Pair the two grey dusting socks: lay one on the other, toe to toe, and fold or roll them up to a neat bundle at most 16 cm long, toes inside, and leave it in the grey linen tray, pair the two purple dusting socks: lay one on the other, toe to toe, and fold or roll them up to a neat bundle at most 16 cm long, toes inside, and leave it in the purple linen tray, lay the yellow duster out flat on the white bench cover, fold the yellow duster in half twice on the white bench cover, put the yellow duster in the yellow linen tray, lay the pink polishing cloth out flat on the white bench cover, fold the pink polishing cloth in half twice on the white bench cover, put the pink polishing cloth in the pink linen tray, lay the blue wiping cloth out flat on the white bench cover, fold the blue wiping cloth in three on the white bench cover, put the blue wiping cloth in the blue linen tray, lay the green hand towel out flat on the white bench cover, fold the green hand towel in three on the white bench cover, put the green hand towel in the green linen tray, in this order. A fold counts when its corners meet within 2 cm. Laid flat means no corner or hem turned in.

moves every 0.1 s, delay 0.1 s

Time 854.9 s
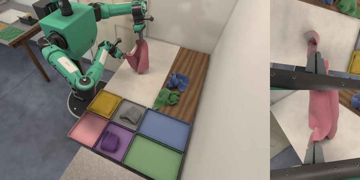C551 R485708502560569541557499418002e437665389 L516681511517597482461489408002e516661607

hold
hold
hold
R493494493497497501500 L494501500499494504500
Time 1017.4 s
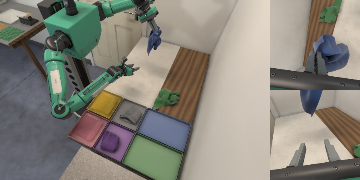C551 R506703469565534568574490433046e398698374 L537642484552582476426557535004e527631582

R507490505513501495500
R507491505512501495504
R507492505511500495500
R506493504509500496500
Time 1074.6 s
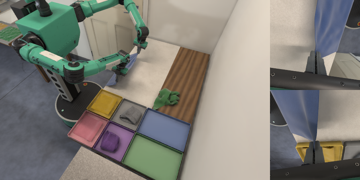C551 R472735456473594480589517458002e422657407 L514732536482598508411481542002e481644605

R526513487504500503500 L528516485503500504500
R524512487503500503500 L526516487502500504500
R522512488503500503500 L524514488502500504500
R520511489502500503500 L522513489502500503500
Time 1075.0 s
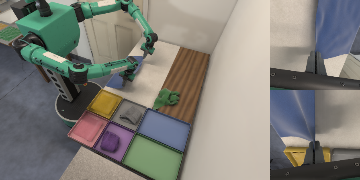C551 R482740452468594484588523459002e424662411 L525738531476596511413473541002e485649593

R518509490502500503500 L520511490502500503500
R516507491502500503500 L517510491502500503500
R515506493502500502500 L515509492502500503500
R513506494502500502500 L514508493502501502500
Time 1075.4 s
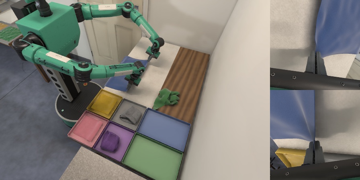C551 R490745447463592488587529459002e427668419 L534743526470595513414467540002e488656580

R511506494501500502500 L513507493501500502500
R509505494501500502500 L511506494501500502500
R507503495501500501500 L509505495501500502500
R503501497501500501500 L505501497
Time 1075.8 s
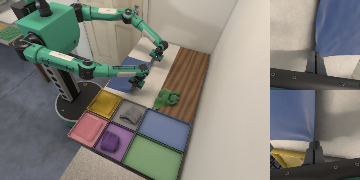C551 R497748445460591491585534460002e430673431 L541748523466593515416463540002e488663566

L500499499501500500500
hold
hold
hold
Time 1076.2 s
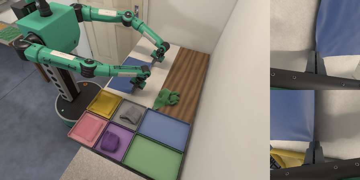C551 R497748444459591491585534460002e431673433 L542748523466593516416462540002e488664564

hold
R498500499 L500500500
R498502498500500501500 L502502500500500501500
R498503497 L504503500
R498503498501500501514 L504503501501500501515
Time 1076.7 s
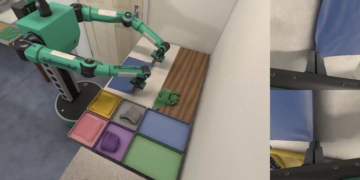C551 R498749444459591491585535460002e431674435 L543748523465592516416462540002e488665563

R497500499501500501507 L500501501501500500507
R495498500500500500510 L497498501500500500510
R495497500499500499500 L497497502500500499500
R497497499499500498517 L497497500499500498508
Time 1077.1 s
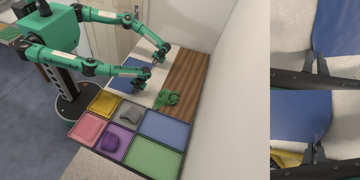C551 R498750444458590492584536460009e431675436 L544750523464592516417461539018e488667560

R501498498498500496500 L500497498498500496500
R505498496498500494500 L505497497497500494500
R510498494497500492500 L509497495497500492500
R515497492497500491500e502495508 L513497493496500491500
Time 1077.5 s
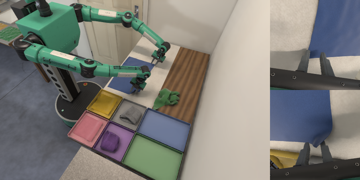C551 R500749443464592489587529460026e430673432 L546749523470595514415467540026e488664564

R517495491497500490500 L514494492496500490500
R517492491498501488505 L514491493495500490505
R514487492500501486500 L512485494495500489500
R511479492502501485497 L509479495495500489497
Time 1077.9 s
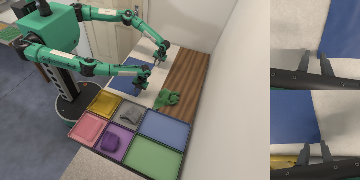C551 R507748440476596486589516458031e431670431 L551747520482598508411480542031e488662566

R507470495505501484500 L505469496495500489500
R503467497507500484500e483477456 L501465498495500490500
R500477499506500489500e488484472 L499475499496500493500
R498490500e496496491
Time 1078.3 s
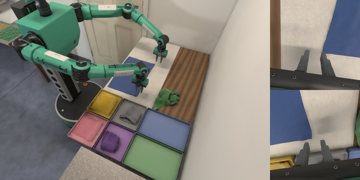C551 R511736437500600492591497458028e424659410 L555735518499600501410499543028e488650578

hold
hold
L499498500
hold
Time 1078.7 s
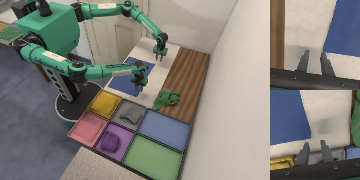C551 R511735437501600494590496457028e424659410 L555735518500600500410500543028e488651578

hold
hold
hold
B502503500
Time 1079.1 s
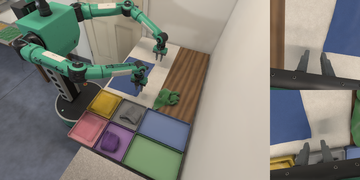C551 R511735437501600494590496457028e424659410 L555734518500600500410500543028e488651578

B510511500
B521523500
B530534499
B536541499
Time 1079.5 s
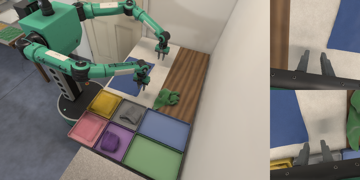C551 R517735440502600494590496457028e429659413 L562733521500600500410500543028e494651580

B537542499
B535540500
B529533500
B521523500
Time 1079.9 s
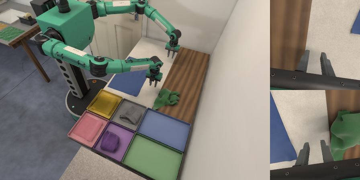C551 R539735450501600494590497457028e450659421 L584735530500600500410500543028e515651589

B510511500
hold
hold
hold
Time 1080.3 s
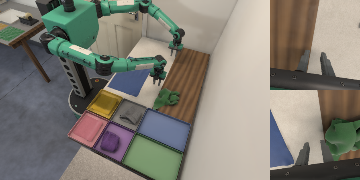C551 R544735451501600494590496457028e457659423 L588734532500600500410500543028e522650593

hold
hold
hold
hold
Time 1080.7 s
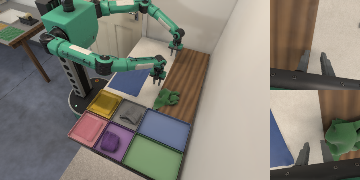C551 R544735452501600494590497457028e457659424 L589735532500600500410500543028e522651592

hold
hold
hold
R491499506500504500504
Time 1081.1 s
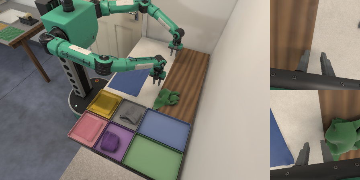C551 R544735451501600494590496457028e457659424 L588734532500600500410500543028e522651592

R483498512500507500500
R479497516500510499500
R477497518501511499500
R476497521501513500500e496495494 Le501503494
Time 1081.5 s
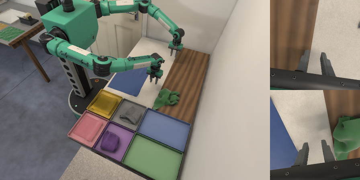C551 R537735457501600494584496446032e455657420 L588734532500600500410500543028e522651592

R474497524501514500500e498494496 Le501503494
R472498527501515500500e499495497
R470499529501516500505
R471498533501516500500
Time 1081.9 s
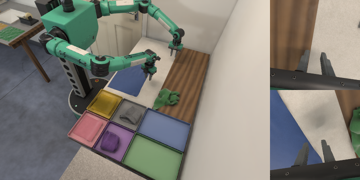C551 R527734467500600495572496431032e454655418 L588735532500600500410500543028e522651592

R471499536501517500500
R471500539501518500500
R471501541501519500500e507499512
R472501541501519500500e508498514
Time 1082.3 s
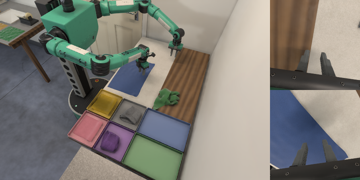C551 R515734482500600496553496415037e454654418 L588734532500600500410500543028e522651592

R474500540501520500500
R476501542501520500500
R478502544501520500504
R479503545501519499500
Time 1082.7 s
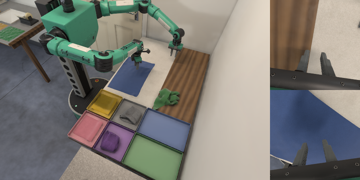C551 R505735500499600497527497404037e458653425 L588734532500600500410500543028e522651592

R480503545501519499500e513504528
R482503545501518500500
R485503544501518500500
R488503542501518499500
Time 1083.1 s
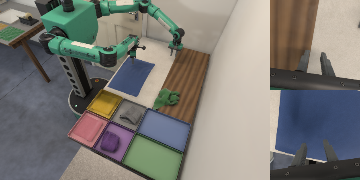C551 R498737519499600498500498400041e463655436 L588734532500600500410500543028e522650592

R490502540501517499500
R491503538501515499500
R492503535501514499505e506506530
R493503532501513500500e505504529
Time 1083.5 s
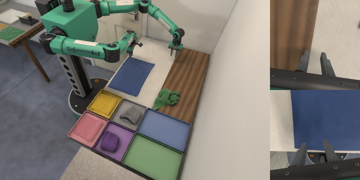C551 R494739537500600499474499404046e467659453 L588734532500600500410500543028e522650592

R494503529501512500500
R495504526501510499500
R497502521501508499500
R498500513501505500500
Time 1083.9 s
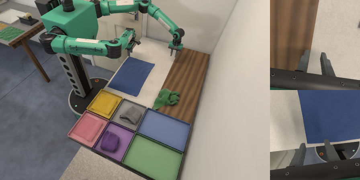C551 R492740548500600500461500408046e468660461 L588734532500600500410500543028e522650592

R498499504500502500503
hold
R499499499500500499495
hold
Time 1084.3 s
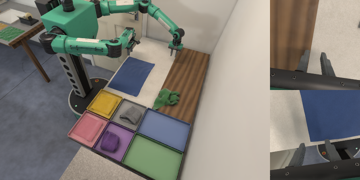C551 R492740550500600500458500409049e468661464 L588734532500600500410500543028e522650592

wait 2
L498499498499500500500
L496500493497500500500
L493501486494501501500
L491501479490501502500e500505498
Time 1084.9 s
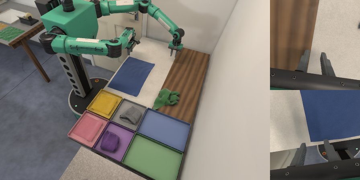C551 R492740550500600500458500409044e468661463 L588735530500600497410501543028e522651592

L489500472486501502500e500506500
L487499465482501502500e500506501
L485497459479501503500e499509502
L485492455476499503500e500509503
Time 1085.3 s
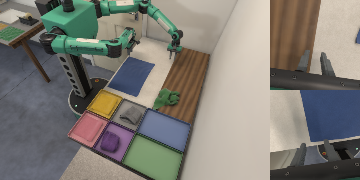C551 R492741550500600500458500409044e468661463 L584736520497598479410506544028e522652593

L485488452474497503500e500511504
L487481450472495503500e499511505
L489476451470493502500e499512507
L494470454469490502500e499512507
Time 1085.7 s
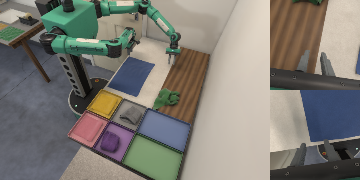C551 R492740550500600500458500409044e468661463 L579731500494584446408517536028e522655595

L498466459469486503500e499512507
L504464465471482504500e498513508
L511465474473479505500e498515508
L516468483476476507500e498516508
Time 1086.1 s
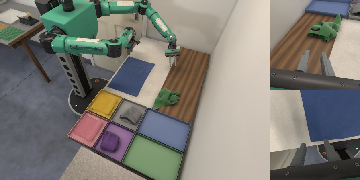C551 R492740550500600500458500409044e468660463 L579719483505554416403523509028e521658599

L520473494480473508500e497515511
L524481503484471508500e497514509
L526489511489469509500
L523501518495469511500e498512505
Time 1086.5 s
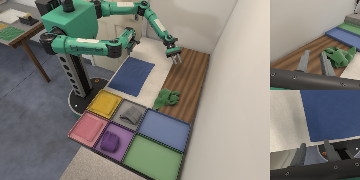C551 R492740550500600500458500409044e468660463 L589707480539529412408508462028e520664604

L517512525500470514500e498511505
L509521530504472516500e498510505
L498528532508475519500e497509505
L487535533511478521500e498509504
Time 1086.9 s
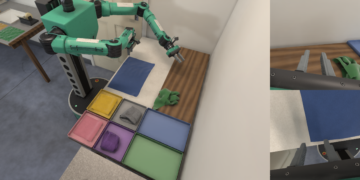C551 R492740550500600500458500409044e468661463 L595714491564541435432492427028e518668608

L477536533513482522500e498507504
L467537532515486523500e498507504
L460533531516489524500e498505503
L454529529516493524500e498506503
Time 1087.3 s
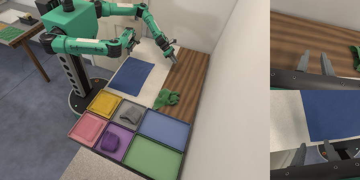C551 R492740550500600500458500409044e468661463 L587727504561568458453488412028e518670610

L451523527516496524500e498505503
L450518525515498523500e499505502
L451513522514500521500e499504501
L454508520512502519500e499504501
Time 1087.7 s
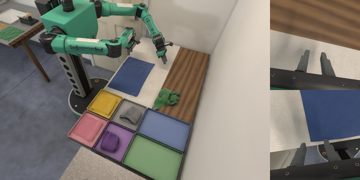C551 R492740550500600500458500409044e468661463 L565739517532593482463495407028e516673613

L459503517511503518500e499503501
L464502515509503515500e499504500
L471500512507503512500e500503499
L477498510506502509500e500502500
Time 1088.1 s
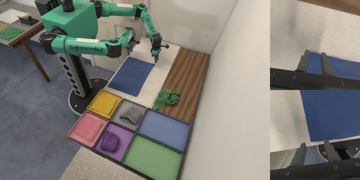C551 R492740550500600500458500409044e468661463 L548741524509600495460499409028e516673614

L484498507504502507500
L492497503502501504500
L496499501
hold
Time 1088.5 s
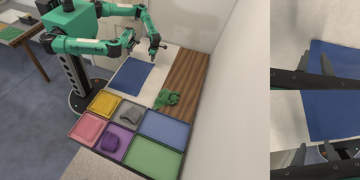C551 R492740550500600500458500409044e468661463 L543740526500600499458499409028e516674615

hold
R499500500 L499500500500500500507
R499504500 L500504500
R500509500500500500504 L500510500500500499507
